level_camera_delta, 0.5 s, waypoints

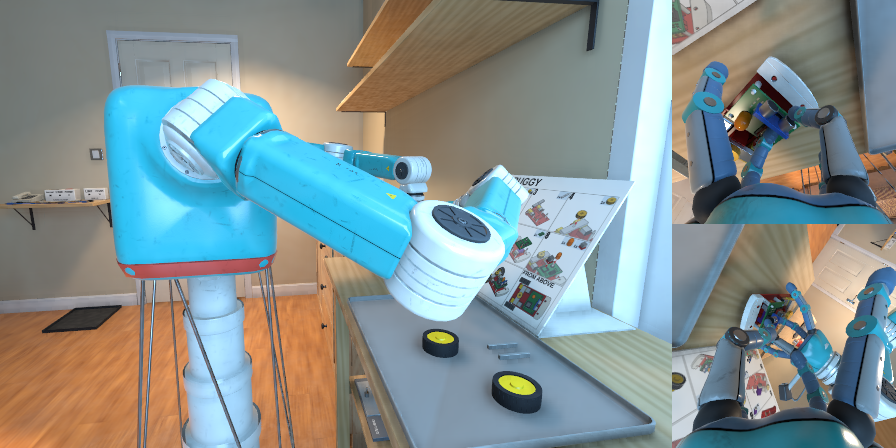R 195 164 742, -33 53 78, 6 -82 57, 27, tips 0 -20 123, 94 0 111, 0 21 123, -95 0 110. L 186 234 848, 1 100 0, 48 -1 -88, 19, tips 0 16 123, 76 0 121, 0 -16 122, -76 0 121. Base. Camera 1111, 0 17 98, 100 1 0

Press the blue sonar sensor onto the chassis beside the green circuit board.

R499502490494504501499t500501500i503500497m500501500r498500498 L501494500500500500503t500499500i500500500m500497501r500500500 B500500500
